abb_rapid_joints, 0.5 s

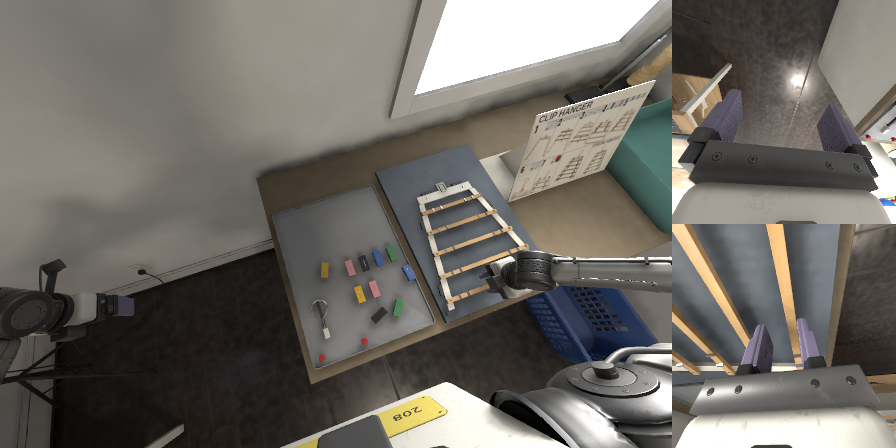R joints 9 91 -75 119 43 -37 -38, 174 -482 63, 0 0 -100, -100 -2 0, 33. L joints 3 68 -11 112 67 -91 24, 386 471 211, 0 0 -100, 0 -100 0, 94. Torso joints 516. Base. Head -18 69. Camera 213 -18 799, 35 -11 -93, -31 -95 0
T_ROB_R: MoveAbsJ [9.2,90.7,-75.1,119.3,43.2,-36.7,-37.7], vmax, fine, tool0;
T_ROB_R: g_MoveTo 32.9;
T_ROB_L: MoveAbsJ [2.7,68.0,-10.9,111.9,66.7,-91.2,24.4], vmax, fine, tool0;
T_ROB_L: g_MoveTo 94.0;
Set_torso [516.2];
Set_base [0.0,0.0,0.0];
Set_head [-18.0,68.7];

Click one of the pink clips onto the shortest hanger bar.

T_ROB_R: MoveAbsJ [16.9,75.3,-75.5,128.4,36.2,-60.3,-25.1], vmax, fine, tool0;
T_ROB_R: g_MoveTo 61.7;
T_ROB_L: MoveAbsJ [2.8,68.0,-10.9,111.9,66.7,-91.2,24.3], vmax, fine, tool0;
Set_base [0.0,-0.1,0.0];
